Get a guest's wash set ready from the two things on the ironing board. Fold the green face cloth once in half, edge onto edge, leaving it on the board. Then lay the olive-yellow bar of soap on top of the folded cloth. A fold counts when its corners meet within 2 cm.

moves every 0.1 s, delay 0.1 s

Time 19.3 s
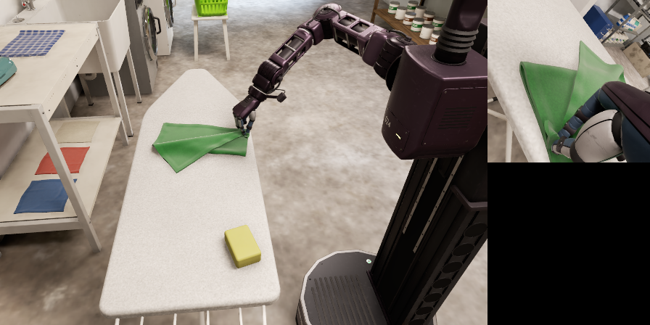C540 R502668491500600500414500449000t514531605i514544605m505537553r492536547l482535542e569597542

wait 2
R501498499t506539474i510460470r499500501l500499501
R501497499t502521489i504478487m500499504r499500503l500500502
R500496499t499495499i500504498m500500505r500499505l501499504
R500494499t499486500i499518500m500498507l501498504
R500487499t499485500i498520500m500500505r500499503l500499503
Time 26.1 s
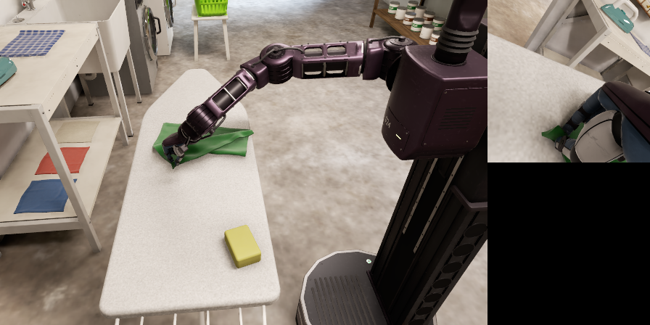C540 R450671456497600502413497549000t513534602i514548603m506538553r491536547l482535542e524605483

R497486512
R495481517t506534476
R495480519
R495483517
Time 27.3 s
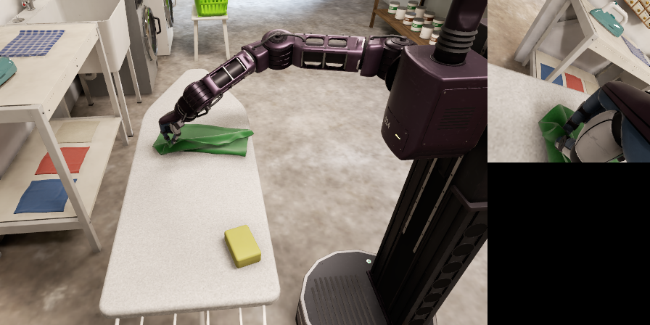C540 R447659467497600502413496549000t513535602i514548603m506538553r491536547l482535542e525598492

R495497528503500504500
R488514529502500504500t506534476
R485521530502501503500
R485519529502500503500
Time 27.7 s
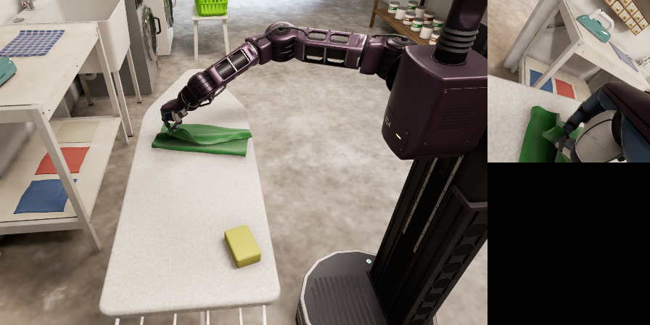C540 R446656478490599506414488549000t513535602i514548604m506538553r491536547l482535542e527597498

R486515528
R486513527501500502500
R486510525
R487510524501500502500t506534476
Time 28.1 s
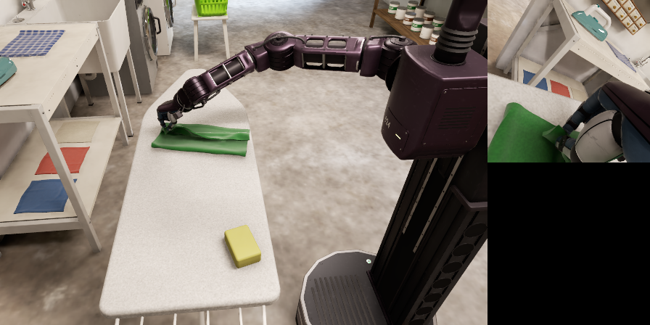C540 R439663490487599507414485549000t513535602i514548604m506538553r491536547l482535542e527603497

R489508521501500502500
R491506517
R495503509i509463473
hold
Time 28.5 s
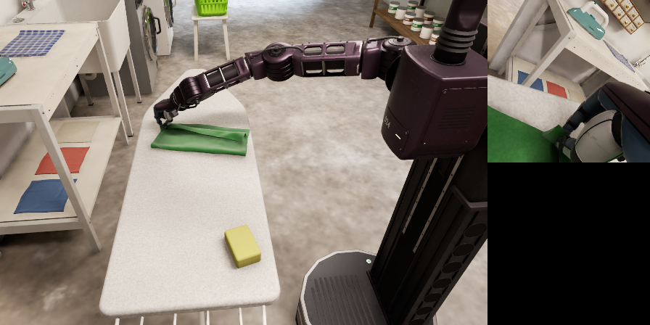C540 R434667499486599508414484549000t513535602i514548604m506538553r491536547l482535542e526609491

hold
hold
hold
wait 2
Rt506534477
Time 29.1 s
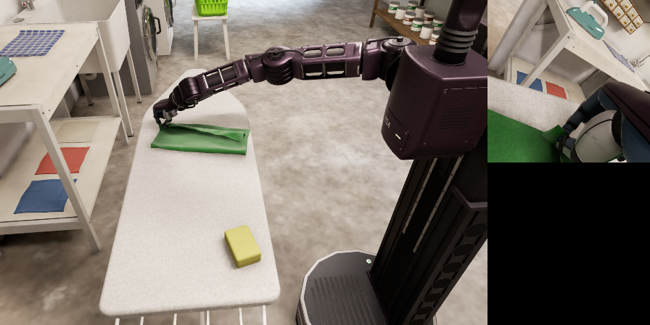C540 R434667500485599508414483549000t513535602i514548604m506538553r491536547l482535542e526610490

R501497500t505530481i508467478m500500501r500500501l500500501
R501496500t502512495i503483493m500500503r500500503
R501495500t500491502i500504501m500499508r500498506l501497505
R502493499t499485502i498511501m500499505r500498507l501498506
R502486498t498483502i497513501m499500505
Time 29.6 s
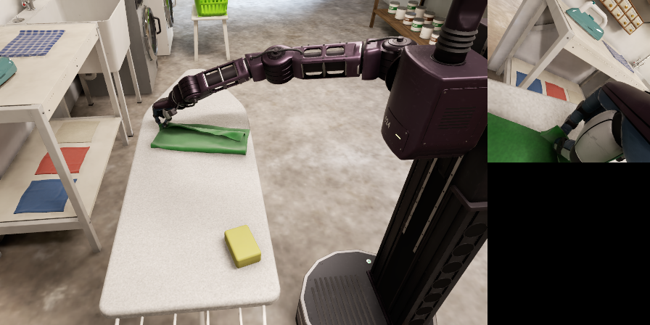C540 R433666500485599508414483549000t514533603i515549604m506537557r491535550l482534544e526610490

R504479496t499489501l500500503
R511480486498497497500t500496500i500503500m500500502
R519486474496495493500t500501500i500499500m500500502
R523496467495494490500m500500501
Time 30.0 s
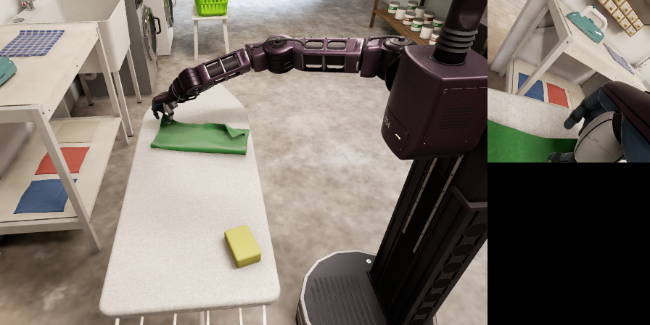C540 R436659496488599507413486547018t512518604i513561605m505537562r491534555l482533550e527604495

R522506468495494490500t500501500
R515516479
R507522492
R503518504499500499500
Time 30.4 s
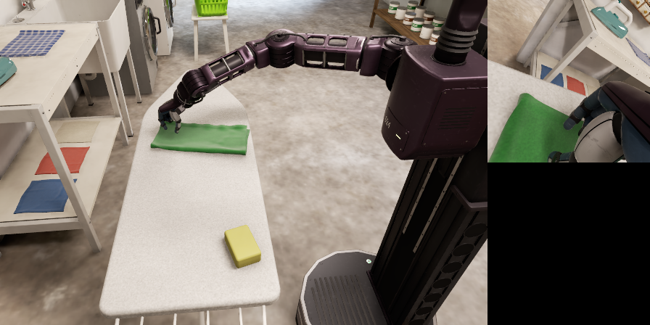C540 R443663486497600501409497542017t512519604i513560605m505537562r491534555l482533550e528601499

R503510512
R505502522
R507500530
R507499535
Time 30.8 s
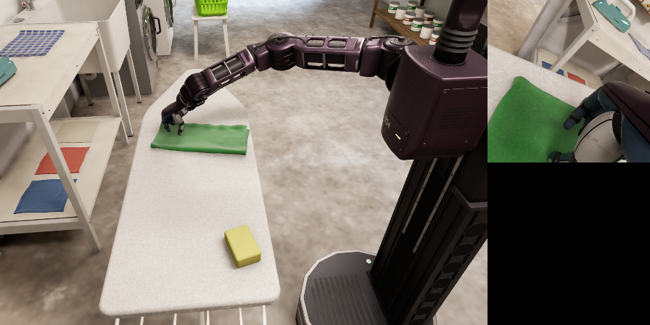C540 R444667493498600500409498542016t512519604i513560605m505537562r491534555l482533550e529604501

R507498536
R506493534
R506486530e507490515
R504474519e506484512
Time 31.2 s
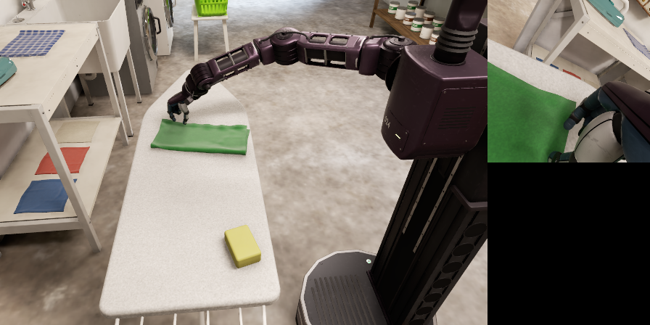C540 R446666506498600500409498542016t512519604i512560605m505537562r491534555l482533550e533604509

R503466509
R502474502
hold
hold
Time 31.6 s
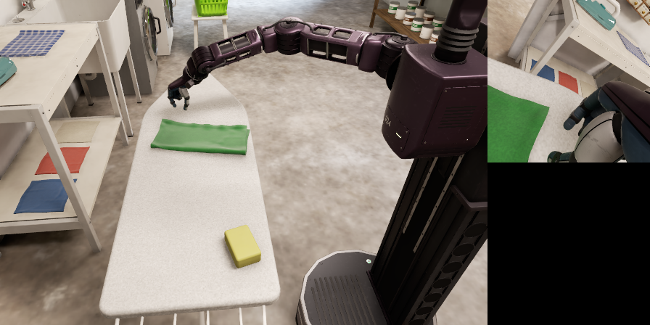C540 R447655511498600500409498542016t512519604i512560605m505537562r491534555l482533550e535598513

hold
hold
R513500498501498500500
R526501496501496500500
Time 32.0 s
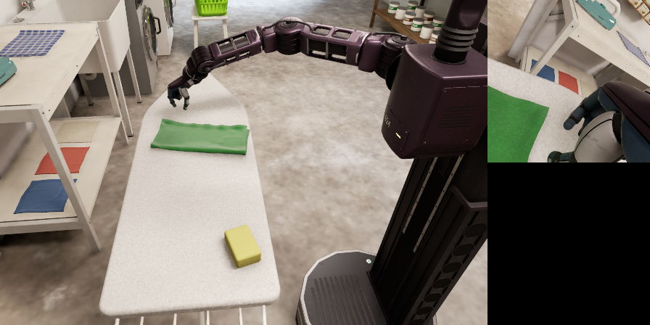C540 R447655511498600500409498542016t512519604i512560605m505537562r491534555l482533550e535597513

R539502496500494500500
R546503495499492500500
R550505495500492500500
R551504494500492499500
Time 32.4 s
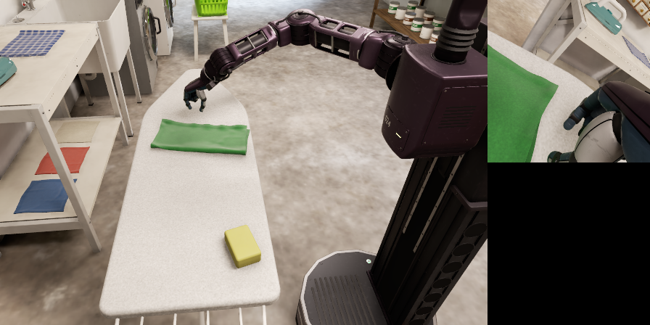C540 R463657510498600501406498533016t512519604i512560605m505537562r491534555l482533550e545595525

R552505494500492499500
R551504494499491499500
R548505494499492499500
R543504495500493499500
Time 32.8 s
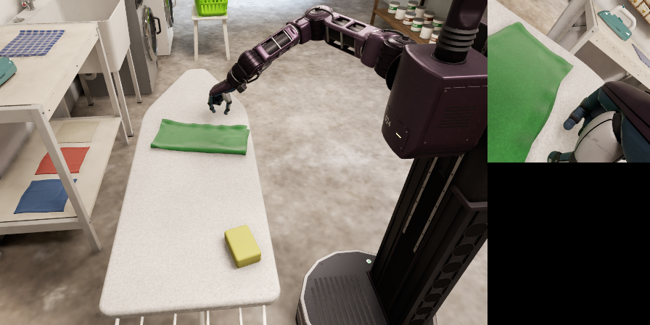C540 R483659508498600500403498522016t512519604i512560605m505537562r491534555l482533550e560596537

R533503496500495499500
R522502497500496500500
R511501498
hold
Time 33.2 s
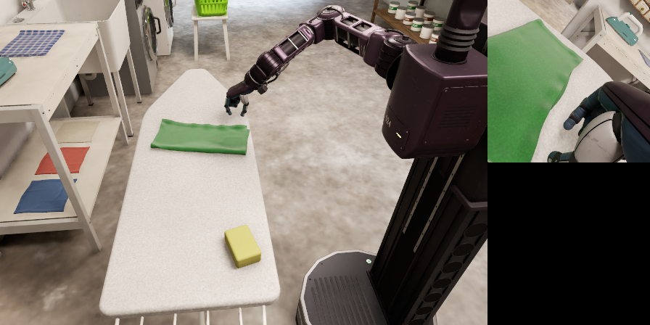C540 R494660507498600500401498516016t512519604i512560605m505537562r491534555l482533550e570598543

R501500499
hold
hold
R501494486t500487500i500512500
R501490471500499500500t500476500i500524500
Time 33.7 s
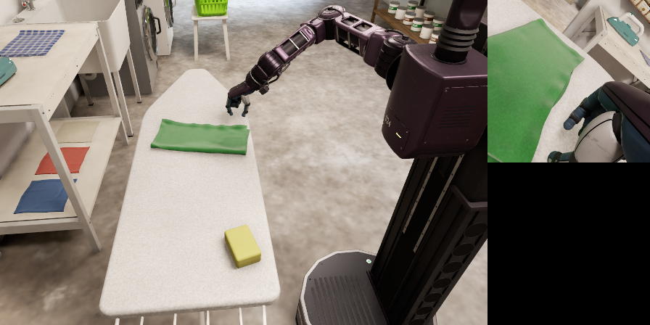C540 R496660506498600500401498516017t512519604i512560605m505537562r491534555l482533550e571598543

R501489456500497500500t500473499i500526499e478494489
R501493449500495500500i501517498e471494485
R502497444500493500500e466495480
R502499443500493499500
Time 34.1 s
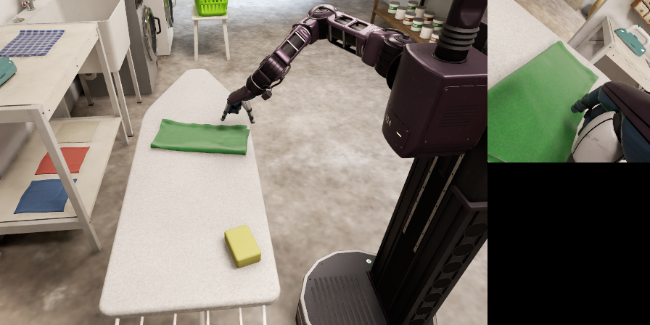C540 R496656492498600500401498512058t512492604i513587604m505537562r491534555l482533550e563596539

R502498442500493500500
R502498443500493500500
R502499442500493500500
R502499441500493500500
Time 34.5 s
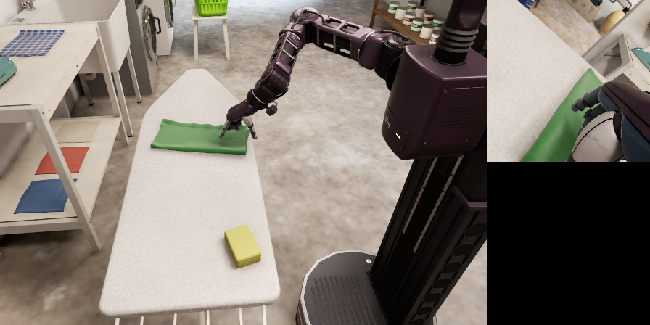C540 R497656466498600500400498501061t512490603i513589604m505537562r491534555l482533550e548595528

R503500443500493500500e467492459
R503499442500493500500e469486456
R502498442500493500500e472481451
R502499442500493500500e476486450
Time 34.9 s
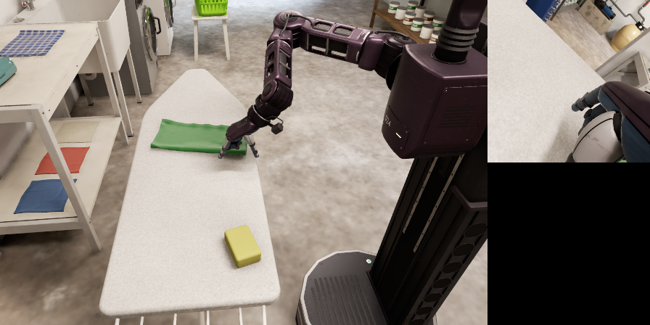C540 R497656446498600500400498492061t512490603i513589604m505537562r491534555l482533550e534592511

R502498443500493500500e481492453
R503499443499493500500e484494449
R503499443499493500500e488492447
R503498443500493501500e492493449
